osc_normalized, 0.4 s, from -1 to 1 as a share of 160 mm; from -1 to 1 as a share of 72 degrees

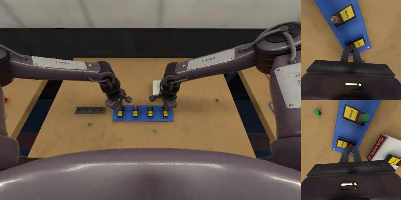R 449 -91 60, 0 0 -100, 92 40 0, 14. L 451 180 59, 0 0 -100, -86 51 0, 13. Base. Head 0 60. Camera 124 0 701, 50 0 -86, 0 -100 0

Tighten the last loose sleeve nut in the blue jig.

[0.001, 0.000, -0.003, -0.002, 0.001, -0.340, 1.00, 0.000, 0.001, -0.003, 0.004, -0.004, -0.090, 0.48, 0.000, 0.000, 0.000, 0.000, 0.000]
